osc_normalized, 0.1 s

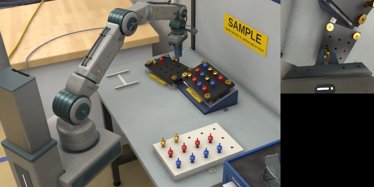R 714 -50 906, 0 0 -100, -100 -9 0, 18. Base. Camera -667 -939 1782, 64 53 -55, 60 -80 -7

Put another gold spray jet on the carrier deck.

[0.006, -0.006, -0.041, 0.000, 0.000, 0.000, 1.00, 0.000, 0.000, 0.000]
